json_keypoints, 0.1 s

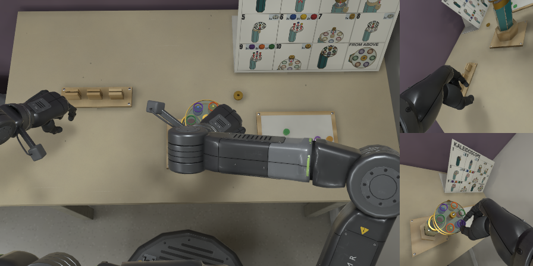R 423 18 223, 4 4 -100, 87 -49 2, 4, tips 15 34 124, 15 62 126, 7 44 66, -10 42 59, -21 41 53. L 379 385 130, 0 1 -100, -90 44 1, 13, tips 15 -27 125, 15 -67 125, 7 -44 74, -10 -40 66, -21 -39 60. Base. Camera 139 -16 1091, 30 7 -95, 25 -97 1
{"right": {"points": [417.6, 12.5, 343.1, 412.1, 23.4, 223.1, 433.1, 11.6, 223.5], "thumb": [14.8, 34.1, 124.5], "index": [15.4, 62.5, 125.5], "middle": [6.7, 43.8, 66.3], "ring": [-9.7, 42.2, 58.9], "little": [-21.2, 41.1, 53.4]}, "left": {"points": [379.0, 383.6, 250.4, 364.1, 392.3, 130.5, 393.6, 377.7, 130.3], "thumb": [15.3, -27.2, 124.6], "index": [15.4, -66.5, 125.1], "middle": [6.6, -43.8, 74.2], "ring": [-9.8, -40.0, 66.1], "little": [-20.9, -38.7, 59.9]}, "base": [0.0, 0.0, 0.000]}

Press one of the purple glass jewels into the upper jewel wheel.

{"right": {"points": [419.1, 13.8, 340.3, 415.3, 23.7, 220.3, 432.8, 13.9, 220.7], "thumb": [14.7, 38.3, 123.3], "index": [16.2, 56.8, 124.3], "middle": [6.6, 44.1, 65.8], "little": [-21.0, 41.1, 53.6]}, "left": {"points": [379.1, 383.5, 250.4, 364.2, 392.2, 130.5, 393.7, 377.6, 130.3], "index": [15.4, -66.0, 125.0], "middle": [6.6, -43.9, 74.3], "ring": [-9.8, -40.1, 65.8], "little": [-21.2, -39.1, 59.5]}}
